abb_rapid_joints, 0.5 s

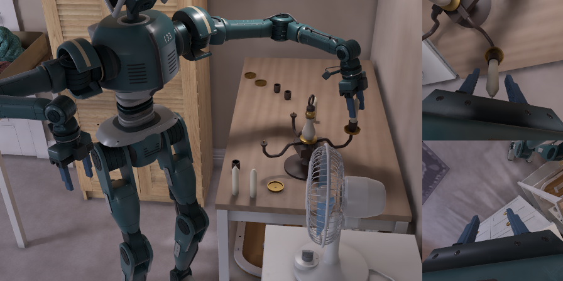R joints 79 95 -73 130 -87 89 -161, 316 -376 1082, 9 2 -100, -29 96 -1, 60. L joints 70 73 -68 77 79 -77 17, 506 543 1033, 25 7 -97, -25 97 0, 56. Torso joints 485. Base. Camera 1464 -779 1940, -68 50 -54, 61 79 -3
T_ROB_R: MoveAbsJ [79.0,94.9,-73.1,130.4,-87.4,89.2,-161.1], vmax, fine, tool0;
T_ROB_R: g_MoveTo 60.3;
T_ROB_L: MoveAbsJ [69.5,73.1,-67.6,76.5,79.1,-77.1,17.3], vmax, fine, tool0;
T_ROB_L: g_MoveTo 55.9;
Set_torso [484.9];
Set_base [0.0,0.0,0.0];

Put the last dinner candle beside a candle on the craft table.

T_ROB_L: MoveAbsJ [69.5,73.0,-67.5,76.4,79.1,-77.1,17.2], vmax, fine, tool0;
T_ROB_L: g_MoveTo 52.9;
